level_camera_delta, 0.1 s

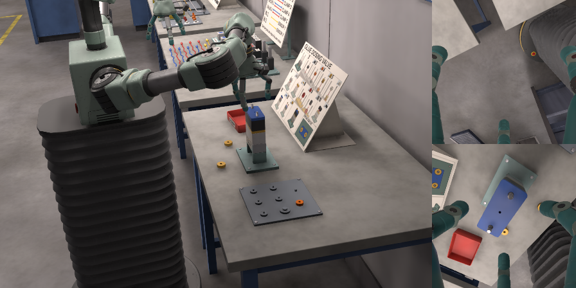R 65 638 1552, 10 99 2, -98 10 -18, 97, tips 0 -57 146, 49 29 146, -49 28 146. L -233 540 2026, 0 100 0, 25 0 -97, 142, tips 0 82 147, 71 -41 147, -71 -41 147. Base. Camera 864, -3 45 89, 100 7 0

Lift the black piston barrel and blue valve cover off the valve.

R500533500500500500501t500500500i500500500m500500500 L500500500 B500500500
